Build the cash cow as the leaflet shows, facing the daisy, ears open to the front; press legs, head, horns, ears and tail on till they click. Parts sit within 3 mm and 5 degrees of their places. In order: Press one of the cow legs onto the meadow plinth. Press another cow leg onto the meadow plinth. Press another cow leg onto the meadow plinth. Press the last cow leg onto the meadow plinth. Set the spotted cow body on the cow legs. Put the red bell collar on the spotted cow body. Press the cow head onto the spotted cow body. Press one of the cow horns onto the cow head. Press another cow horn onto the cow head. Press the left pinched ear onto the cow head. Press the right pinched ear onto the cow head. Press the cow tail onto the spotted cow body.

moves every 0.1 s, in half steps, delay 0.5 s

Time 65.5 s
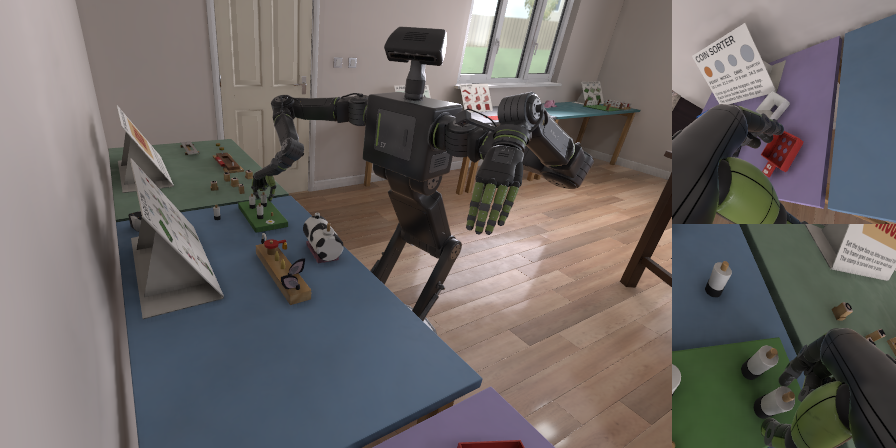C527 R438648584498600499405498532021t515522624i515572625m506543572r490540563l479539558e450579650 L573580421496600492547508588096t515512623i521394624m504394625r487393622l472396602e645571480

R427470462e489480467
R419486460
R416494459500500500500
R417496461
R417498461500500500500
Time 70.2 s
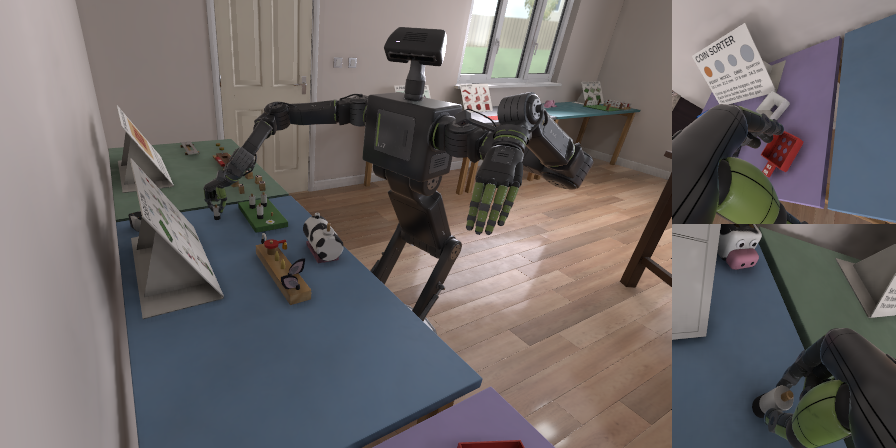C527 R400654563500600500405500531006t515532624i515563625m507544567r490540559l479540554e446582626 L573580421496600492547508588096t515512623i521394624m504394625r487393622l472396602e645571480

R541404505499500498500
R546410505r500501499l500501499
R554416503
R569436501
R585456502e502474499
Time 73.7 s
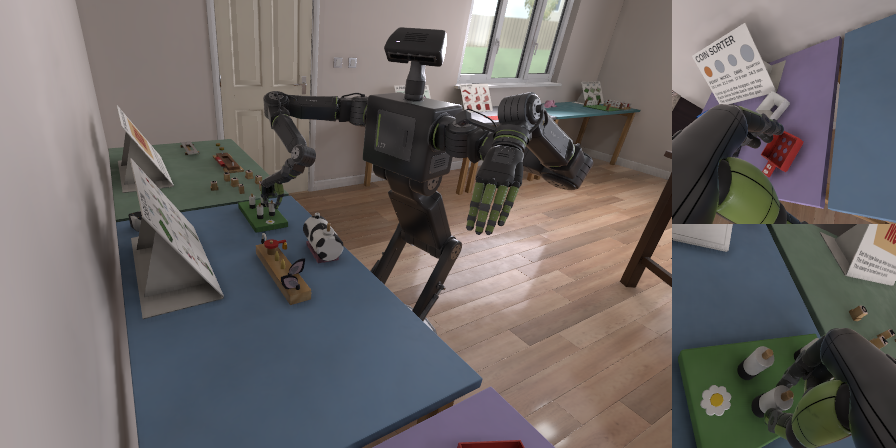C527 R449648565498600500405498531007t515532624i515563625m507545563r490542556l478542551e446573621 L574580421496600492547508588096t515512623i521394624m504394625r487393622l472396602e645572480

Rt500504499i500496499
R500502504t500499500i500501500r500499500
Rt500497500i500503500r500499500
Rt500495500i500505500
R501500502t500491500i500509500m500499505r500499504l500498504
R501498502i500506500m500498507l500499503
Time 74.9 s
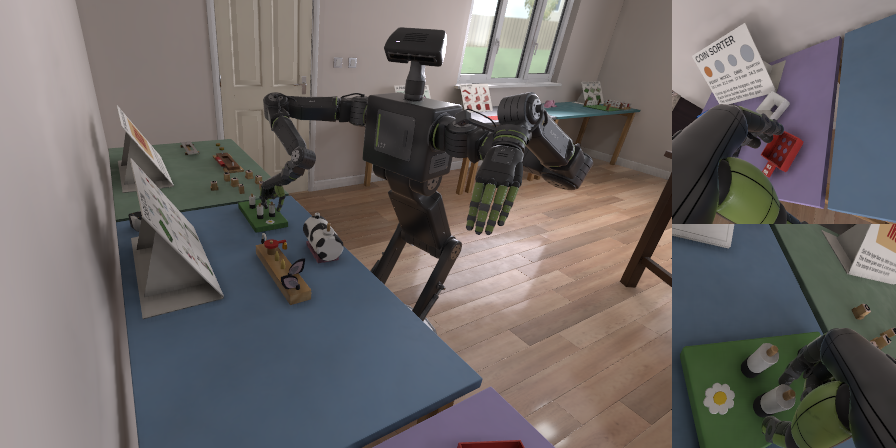C527 R449649564497600500405498531021t515522624i515572625m507543568r490541560l478540554e446573621 L573580421496600492547508588096t515512623i521394624m504394625r487393622l472396602e645572480

R510464460500490500500l500500501
R522472422500480500500
R531478406502476499500
R537480405501474497500l501499501
R545480410499474498500
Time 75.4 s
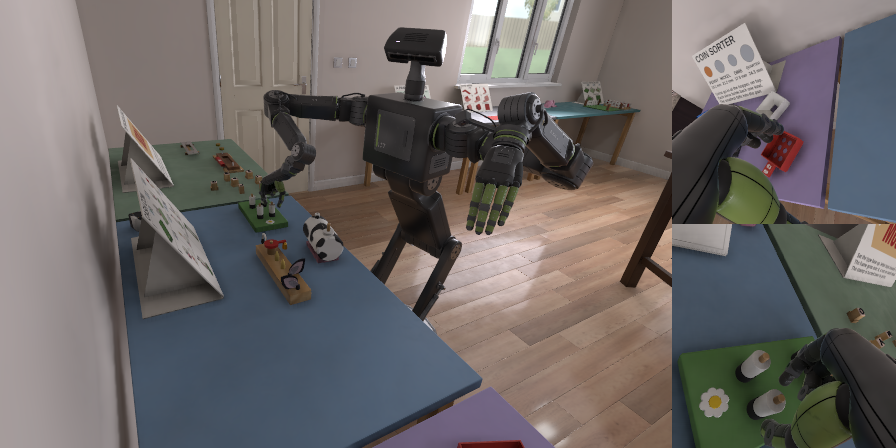C527 R449642564497600500405497531022t515521624i515573625m506543574r490540565l478540558e446569622 L573580421496600492547508588096t515512623i521394624m504394625r487393622l472396602e645572480

R553476417497476499500
R562474426497474499500
R568474432500474500500
R577474440500474500500
R583474448499472498500
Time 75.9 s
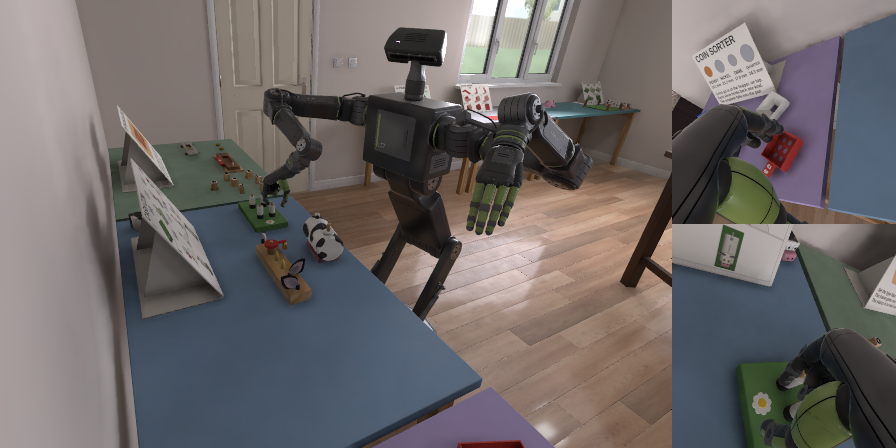C527 R457636542499600501401498512022t515521624i515573625m507543574r490540566l479539560e450567602 L573581421496600493547508588096t515512623i521394624m504394625r487393622l472396602e644572480

R589472459499470498500
R588474469499470498500
R578486476499474498500
R565496481499480498500
R538500491
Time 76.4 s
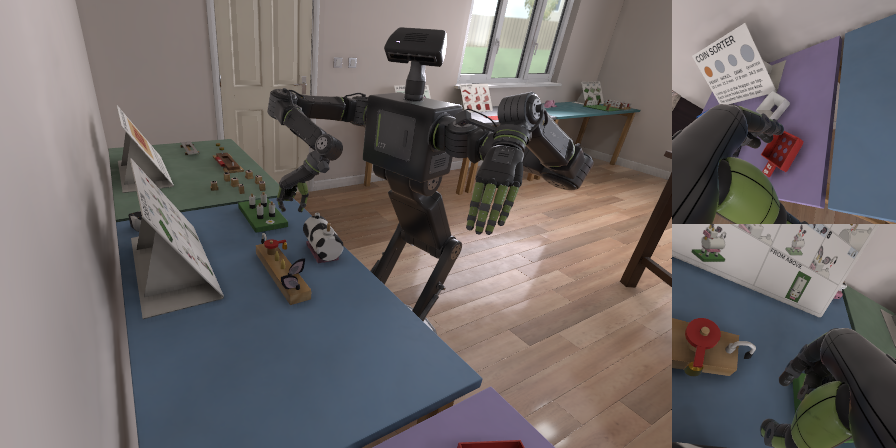C527 R476629522499600500401499487022t515521624i515573625m507543574r490540566l479539560e459563584 L574580421496600492547508588096t515512623i521394624m504394625r487393622l472396602e645572480

R511500499500496500500
R499500503
hold
hold
hold
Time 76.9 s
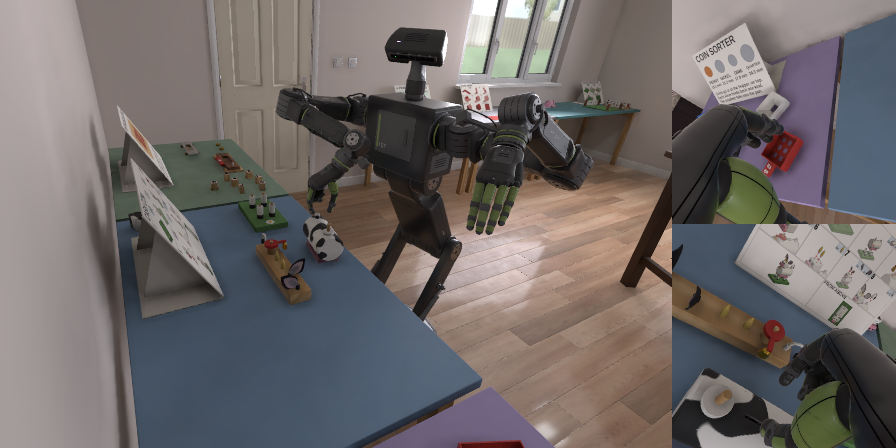C527 R497626513500600500407500464022t515521624i515573625m507543574r490540566l479539560e466561574 L574580421496600492547509588096t515512623i521394624m504394625r487393622l472396602e644572480

Rt500499500i500501500m500500501
Rt500492501i501509502m499501511r500500503l500500501
Rt500480502i501518502m498509532r499501525l501498514
Rt501474500i502527499m497538547r497525550l499510538
Rt501475497i505523497m497559537r496559550l494540546
Rm500552518r498559529l491561528
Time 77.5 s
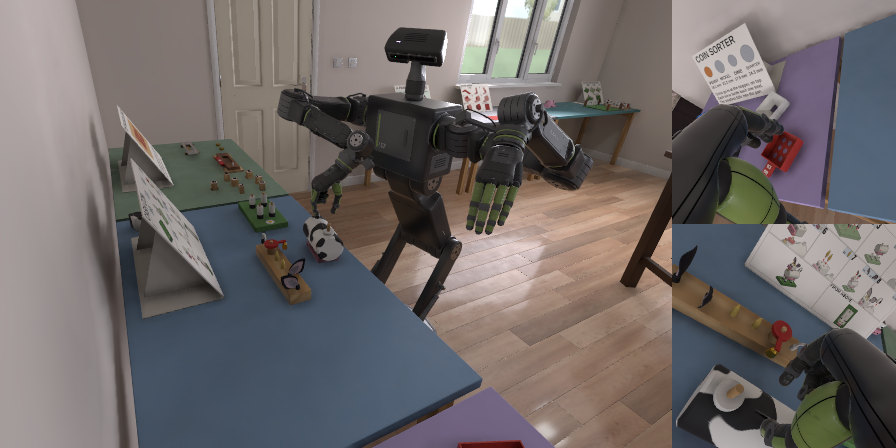C527 R497626513500600500407500464022t515521624i515573625m507543574r490540566l479539560e466562574 L574580421496600492547509588096t515512623i521394624m504394625r487393622l472396602e644572480

Rt500492498i503506499r500542505l493553505
Rm501510500r501516498l499527495
Rr500508499l501511495
hold
R500512504
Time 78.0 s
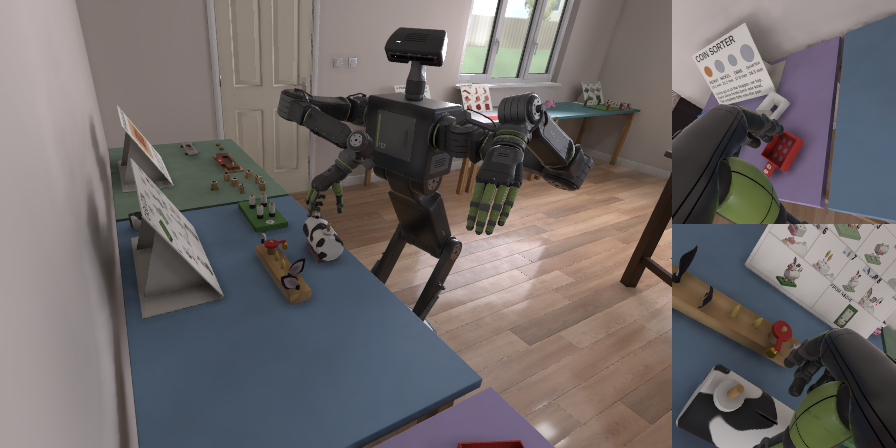C527 R497626513500600500407500464088t515493624i519602625m503589625r487578622l476561607e466562574 L574580421496600492547508588096t515512623i521394624m504394625r487393622l472396602e644572480

R500538509499502498500
R499560512
R499570510
R500566504
R502556504
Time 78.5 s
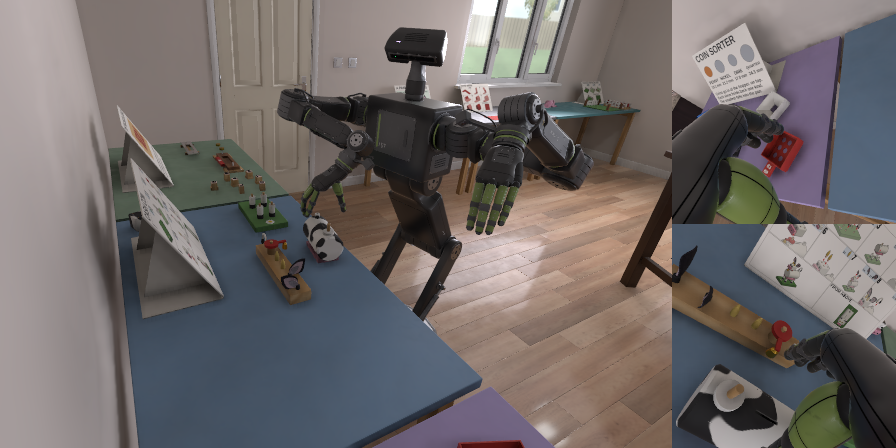C527 R497627513500600500407500464096t515488623i521604625m504606626r487607622l473603603e466562574 L574580421496600492547508588096t515512623i521394624m504394625r487393622l472396602e644572480

R502544504
R501534502
R501520502
hold
hold
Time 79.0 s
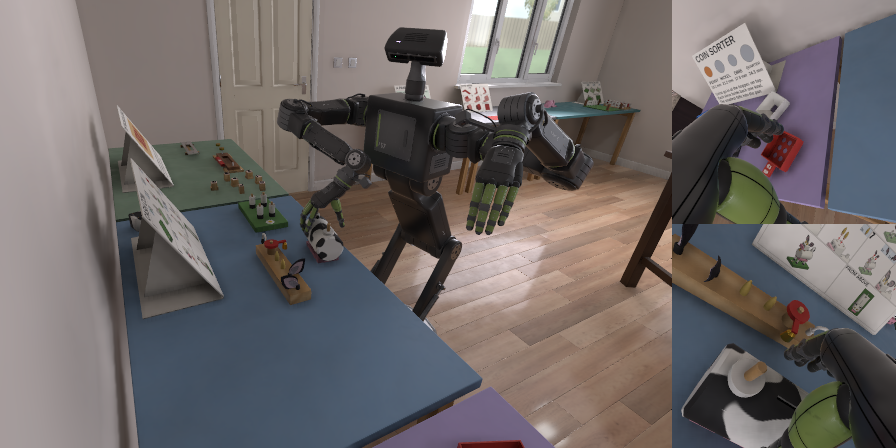C527 R497644514501600500407501464096t515488623i521604625m504606626r487607622l473603603e466572573 L573580421496600492547508588096t515512623i521394624m504394625r487393622l472396602e644572480

hold
Rt500509502i500495501m500495500r500494500l500496502
Ri500495501
Rt500508501i501500500l500496502
Rt500504500i501506499m500496500r500497499l499495502
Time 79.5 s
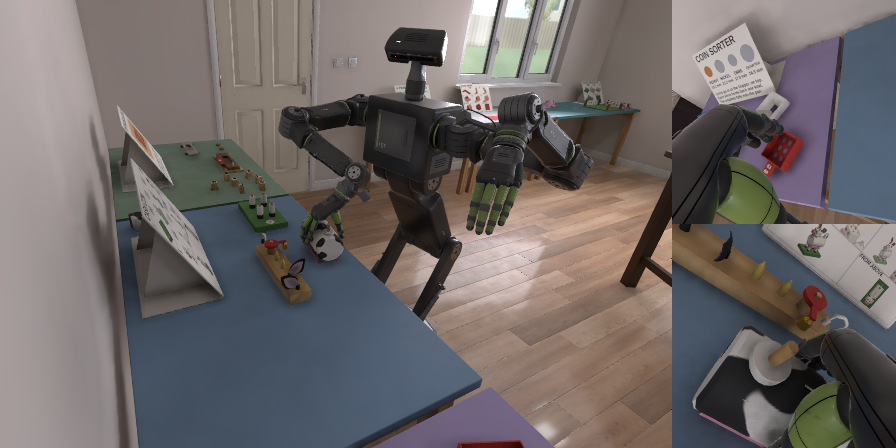C527 R497650514501600500407501464096t515488623i521604625m504606626r487607622l473603603e467575572 L574580421496600492547508588096t515512623i521394624m504394625r487393622l472396602e644572480

Rt500499500m500496500r500496499l499495502
Ri500503499m500496500r500496500l499494502
Rm500496500r500494500l499500500
Rm500496500r500494500l500502499
Rm500496500r500495500
Rm500496500r500495500
